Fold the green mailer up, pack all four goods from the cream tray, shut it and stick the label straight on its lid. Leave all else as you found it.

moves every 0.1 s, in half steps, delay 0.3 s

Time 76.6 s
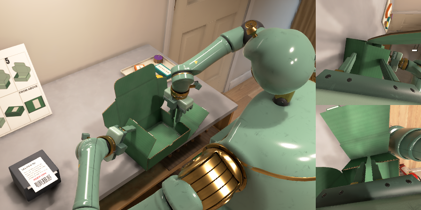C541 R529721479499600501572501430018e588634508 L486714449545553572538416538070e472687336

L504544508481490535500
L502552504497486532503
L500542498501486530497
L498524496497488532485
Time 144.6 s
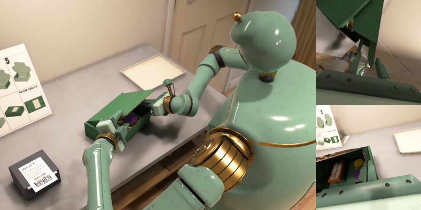C541 R495715495424544549556505583002e571675530 L480695452526521594456415530042e485682330

R500508500496500496514 L498490500494500492472
R504506498 L496482500490500486460
R516494491 L496486500492500490479
R534482487 L502496498498502498500
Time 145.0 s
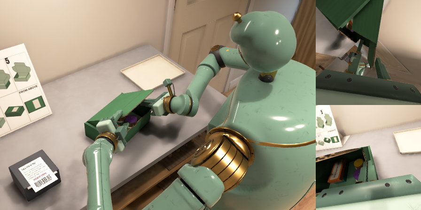C541 R495715495424544549556505583003e571675530 L480695452526521594456416531037e485682330

R554478510494496496500e543484529 L508506494506500508500
R563482540486492494495e572446556 L512518490511500516500
R538490565472488489500e588408567 L518540489515500527500
R509502590461486483500e604394563 L513564476517496535500
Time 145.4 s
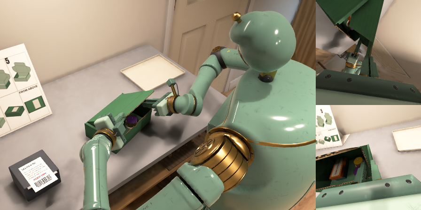C541 R501713493425546547556506583016e573676530 L479692452527523594452419534002e483679330

R485506596455486479489e601416543 L507572464517496537500
R498502488504502502500 L490482506490502486500
R496498492504504504503
R492494494
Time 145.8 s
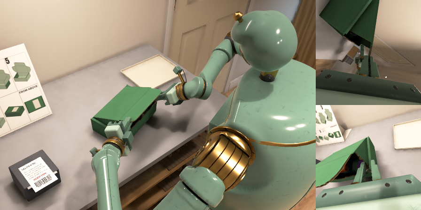C541 R507711499423556531547516587015e586663540 L485698452524511596470406518004e491689330

hold
hold
R504496496
R510494494
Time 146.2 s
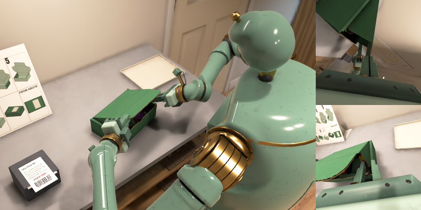C541 R506711498423554533547514587018e585665540 L483695454526515595461411525002e488687331

R516490493
R518488497 L500500500502500498514
R518492507 L500500500502500498510
R519498523e530480513
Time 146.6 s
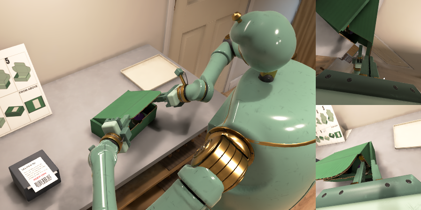C541 R508710496423554534548515587018e585666539 L483695453526516595461411526002e488686331

R527500545494498498500 L506498506496500498500
R528500563488494496503 L510498510492502496500
R512502566484492493500 L510496514490502496500
R494502556482492493500 L508498514490502496500
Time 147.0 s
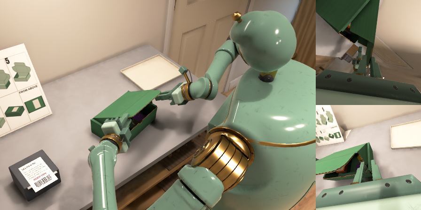C541 R512709499423554533548515587018e589664541 L483695454526515595460412525012e488686331

R489498532488496496495 L504498508
R496498512
R500498502
hold
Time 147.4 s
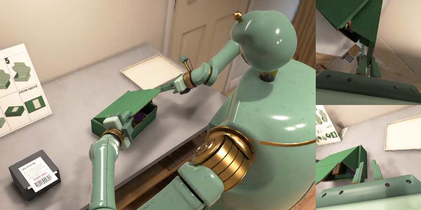C541 R513709512424560523544523587021e605654545 L485695456528521594458415531012e484683333

hold
hold
R480506511478490491497 L504494496500498502497
R461508523459480483493 L506488494502496502488
R459500525458480487500e494454504 L504490496502498502500
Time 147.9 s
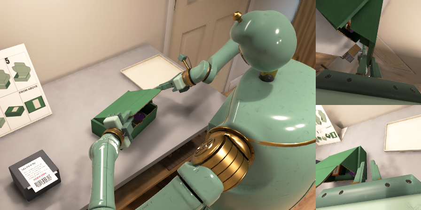C541 R513709513424561523544523587016e606653545 L485695456528521594458415531012e484683334

R467498517466486491500e482454503
R472500513472488491500e470456501 L502498500
R474500513474488491500
R474502513474490491500e460466497
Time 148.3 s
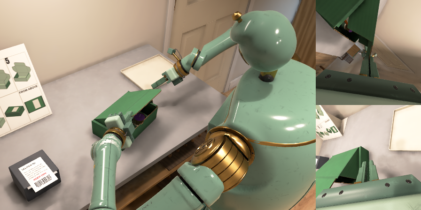C541 R506710516429570498538540584008e606646546 L486693456526520594458414530002e484682332

R470502513474490491503e462486497 L504502500
R464502507474490491503e464520497 L506506498
R460502501472490491497e464546495 L506510496
R458502499470490491500e464556493 L506510496
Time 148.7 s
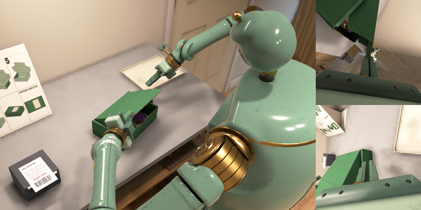C541 R500711519435573479535553577008e599638546 L486693456526520594458414530002e484681332

R452504496466488489495e446560486 L510522492504500508500
R438508494460486487500e417568473 L516544489513500522500
R426508488456486487500e397574453 L518562487523500535500
R425518474464486491500e390574436 L516576491527500539500
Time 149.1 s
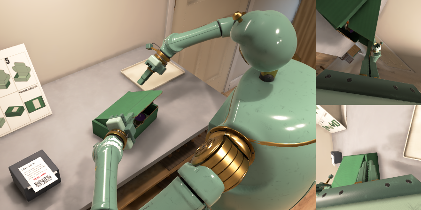C541 R491711520442571459534566567000e591645545 L487695455526520595459413529002e485682332

R431528462478488493500e394566425 L512572492523500535500
R436538450490490496500e407552419 L508542496511498518500
R450544444498492498500e428544426 L502502500500498500500
R474542443e471540457 L492460504489500484500
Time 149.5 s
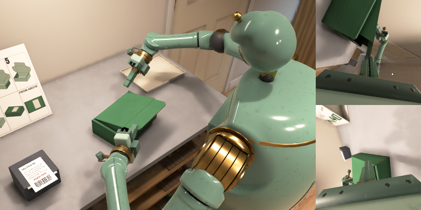C541 R476714516454560435533580551000e571660536 L491708453523510597483402514002e498696331

R496534454e506532486 L484432507483500475500
R503518476e512516500 L477422515483500475500
Re506504502 L471428519488500486500
L469440519500500502500
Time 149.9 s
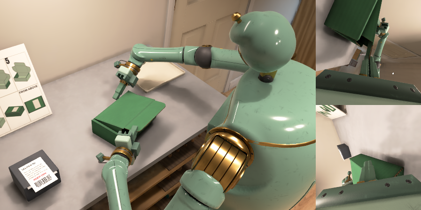C541 R468722504458559431531581550000e556670521 L490706453523511597480403516002e500698331

L473458519515500523500
L481482515531500545500
L488502510542498559500
L490518504550498570500
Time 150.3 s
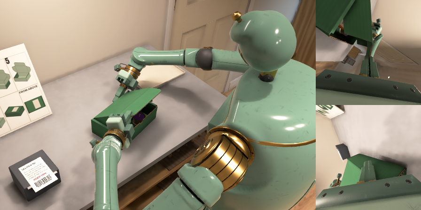C541 R468724502458560432532580550000e558672521 L484692457524514596474406521002e487686333

L492526504553498578500
L490528506555498580500
L492524506548496570500
L496514504529496539500
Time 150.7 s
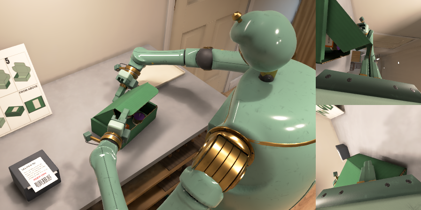C541 R468724502458560432532580551000e558672521 L481693459524495597518402491002e498701340

L500500502504498506500
L506484498481500471500
L510476494466500447515
L508472492460498439510
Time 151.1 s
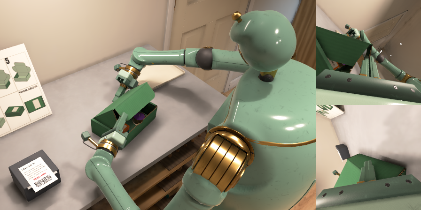C541 R468724502458560432532580551000e558672521 L480697460527479594553422468002e511712353

L504472494462500443514
L500476498468500449500
L490478492473500459513
L471480463479502471500
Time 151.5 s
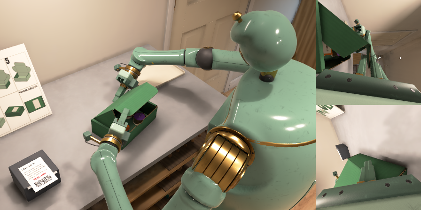C541 R468724502458560432532580551000e558672521 L481692459522495598520402490013e504705343

L460478443482510493507
R500498498 L471474459479534531500
L484470485476556563506
L490470502473566579500
